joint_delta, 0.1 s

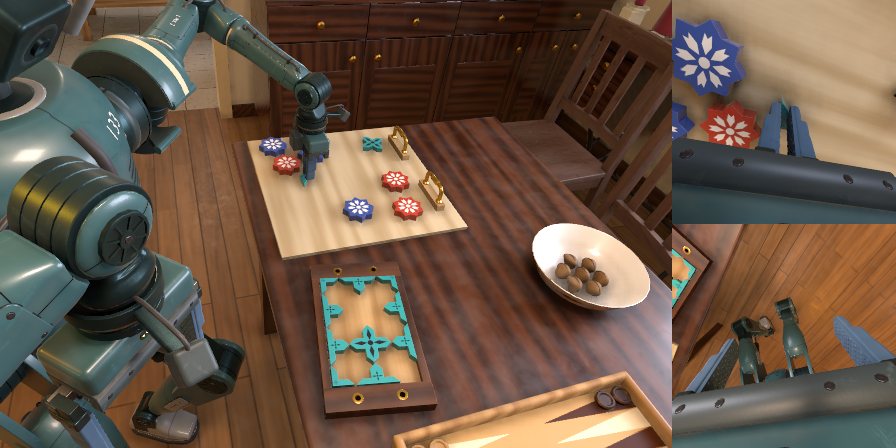R joints 114 56 -78 125 -60 107 -94, 310 -202 290, 0 0 -100, -18 -98 0, 110. L joints 66 107 -88 119 86 -69 50, 262 488 30, 0 0 -100, 60 -80 0, 9. Torso joints 305. Base. Camera 495 -372 701, -13 72 -68, 97 25 8

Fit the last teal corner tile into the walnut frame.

L505506516506510481496497 B500500500
